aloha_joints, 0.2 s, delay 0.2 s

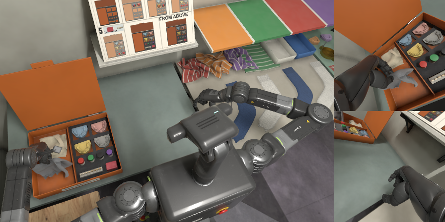R joints 87 83 -84 134 -94 46 -166, 366 -209 938, -1 17 -98, 76 64 11, 28, tips 15 17 124, 15 76 126, 6 43 74, -10 40 66, -22 40 59. L joints 87 105 -82 114 88 -64 10, 335 501 929, -19 0 -98, -98 1 19, 1, tips 14 -40 123, 21 -56 125, 5 -56 125, -13 -51 122, -28 -52 109. Torso joints 250. Base. Camera -114 215 1901, 46 -23 -86, -34 -94 7
[1.522, 1.833, -1.428, 1.995, 1.528, -1.125, 0.174, 0.01, 0.014, -0.040, 0.123, 0.021, -0.056, 0.125, 0.005, -0.056, 0.125, -0.013, -0.051, 0.122, -0.028, -0.052, 0.109, 1.515, 1.442, -1.472, 2.338, -1.640, 0.795, -2.893, 0.29, 0.015, 0.017, 0.124, 0.015, 0.076, 0.126, 0.006, 0.043, 0.074, -0.010, 0.040, 0.066, -0.022, 0.040, 0.059, 0.250, 0.000, 0.000, 0.000]

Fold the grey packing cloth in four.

[1.572, 1.913, -1.328, 2.068, 1.598, -1.152, 0.144, 0.00, 0.017, -0.055, 0.117, 0.021, -0.047, 0.122, 0.005, -0.051, 0.123, -0.013, -0.051, 0.122, -0.028, -0.052, 0.109, 1.515, 1.442, -1.472, 2.338, -1.641, 0.794, -2.893, 0.29, 0.015, 0.017, 0.124, 0.015, 0.076, 0.125, 0.006, 0.044, 0.074, -0.010, 0.040, 0.066, -0.021, 0.040, 0.059, 0.250, 0.000, 0.000, 0.000]
